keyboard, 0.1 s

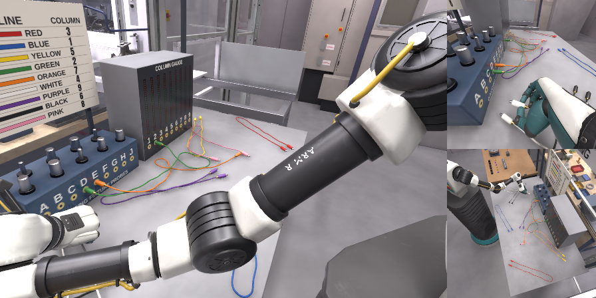R -310 469 411, -41 84 35, 66 0 76, 1, tips 17 34 106, 19 57 108, 7 43 65, -10 41 58, -21 40 53. Base. Camera 515, 4 48 87, 100 -8 0

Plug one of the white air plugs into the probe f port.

> d1 r4 w5 x1 middle 0 1 0 ring 0 1 -1
